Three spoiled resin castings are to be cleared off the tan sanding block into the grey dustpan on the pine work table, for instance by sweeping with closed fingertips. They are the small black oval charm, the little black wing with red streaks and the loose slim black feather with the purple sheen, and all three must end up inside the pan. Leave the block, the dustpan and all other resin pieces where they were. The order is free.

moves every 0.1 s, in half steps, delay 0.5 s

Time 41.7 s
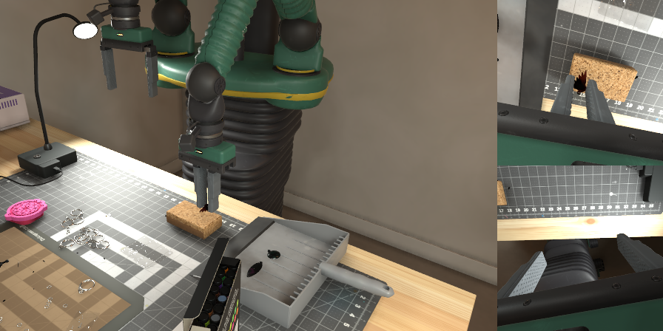C527 R431578500500600500408500538110e442465564 L483620438500600500416500555020e511493482

L590508481
L588520483
L579530484
L557538487
L533542494
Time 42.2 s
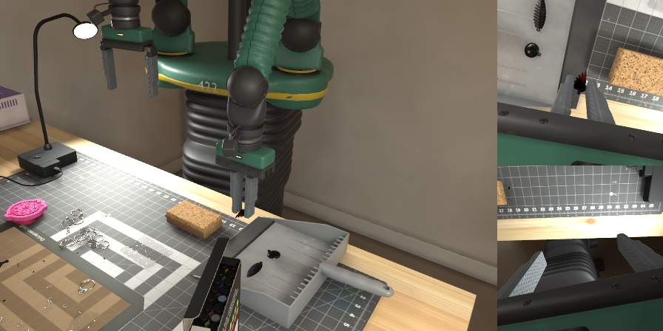C527 R431578500500600500408500538110e442465564 L501620434500600500417500555020e521491480

L513532498
L504518501498500499510
L499506502
hold
L499498502500500500500
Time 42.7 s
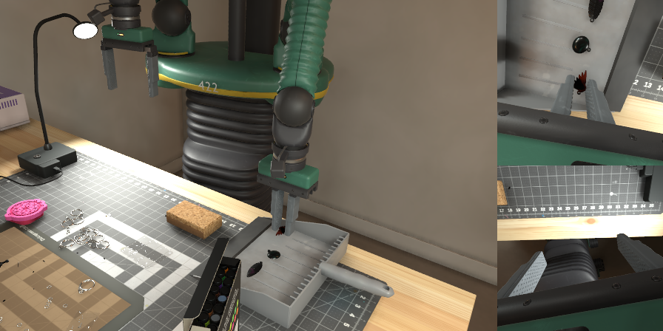C527 R431577500500600500408500538110e442465564 L523628429500600500416500555020e533495475

hold
hold
hold
L499482502
L499464502
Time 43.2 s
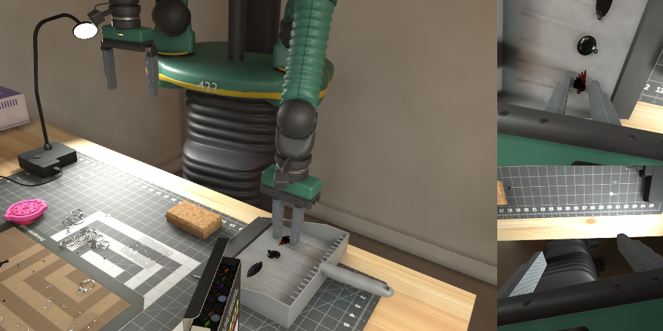C527 R431578500500600500408500538110e442465564 L524632429500600500417500555030e533499472

L499444502
L499426502500500500540
L499412502500500500540
L499406504500500500540
L499410504500500500530
L499418502
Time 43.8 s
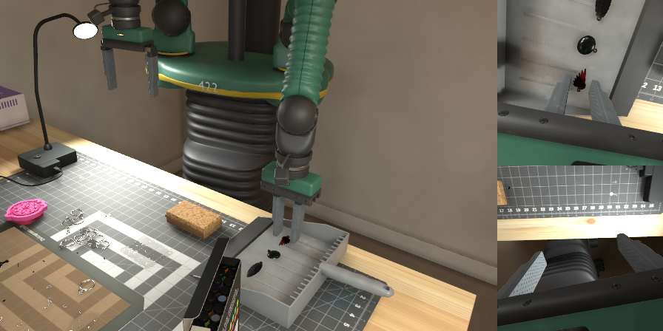C527 R431578499500600500408500538110e442465564 L524631429500600500417500555030e534497473

L499434502
L499452502502500501500
L499474502
hold
hold
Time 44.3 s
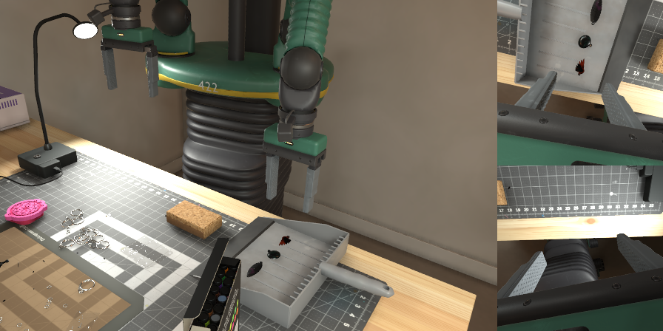C527 R431578500500600500408500538110e442465564 L524608429500600499417501555078e535484485

hold
hold
hold
hold
hold
